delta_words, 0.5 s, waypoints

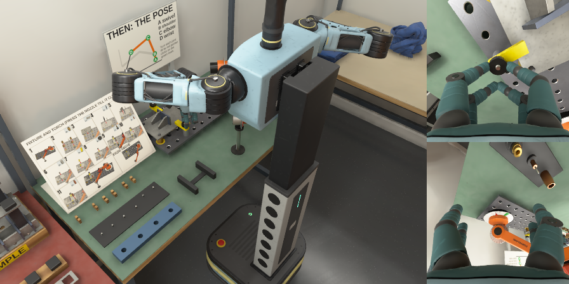R 311 946 1479, -50 87 6, -12 0 -99, 112, tips 19 -66 131, 19 66 131, -19 66 131, -19 -66 131. L -106 1031 1156, 1 100 0, -27 0 96, 22, tips 20 19 130, 19 -19 131, -19 -5 126, -19 5 126. Base. Camera 1987, 0 70 71, 100 1 0

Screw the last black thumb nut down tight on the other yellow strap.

R right 0 tipaway 0t500500500i500500500m500500500r500500500 L near 4 cw 8 tipleft 1 close 15t499476489i499536479m500522485r500478485 B500500500
